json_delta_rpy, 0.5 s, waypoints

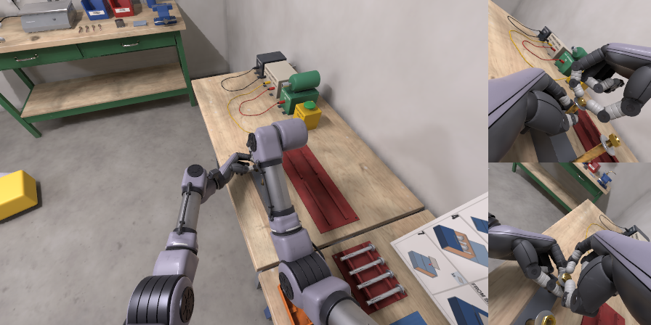R 663 -190 897, 0 1 -100, 98 19 0, 1, tips 14 34 108, 22 57 109, 5 44 68, -11 40 60, -27 38 55. L 656 -193 870, -25 -96 -15, -97 25 0, 0, tips 16 -44 123, 21 -52 124, 5 -52 123, -12 -43 55, -28 -40 51. Base. Head -16 52. Camera 233 -22 1457, 60 -17 -78, -27 -96 0

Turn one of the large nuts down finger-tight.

{"right": {"position": {"x": -5.1, "y": 4.2, "z": -1.7}, "rotation": {"roll": -0.8, "pitch": 0.3, "yaw": -53.6}, "grip": 0.00, "thumb": {"thumb_x": 2.7, "thumb_y": 9.8, "thumb_z": -4.4}, "index": {"index_x": -0.9, "index_y": -8.5, "index_z": -4.3}, "middle": {"middle_x": 0.0, "middle_y": 1.0, "middle_z": -4.5}, "ring": {"ring_x": 0.0, "ring_y": 1.0, "ring_z": -3.0}, "little": {"little_x": -0.2, "little_y": 1.8, "little_z": -3.7}}, "left": {"position": {"x": 3.7, "y": 8.9, "z": -0.6}, "rotation": {"roll": 0.5, "pitch": 0.0, "yaw": 0.4}, "thumb": {"thumb_x": 6.1, "thumb_y": -25.1, "thumb_z": -13.1}, "index": {"index_x": -1.0, "index_y": 13.6, "index_z": -6.3}, "middle": {"middle_x": 0.0, "middle_y": 18.8, "middle_z": -13.8}, "ring": {"ring_x": 0.2, "ring_y": 0.4, "ring_z": 0.4}, "little": {"little_x": 0.2, "little_y": -0.1, "little_z": 0.0}}, "base": {"forward": -0.2, "left": 0.0, "turn_left": 0.0}}
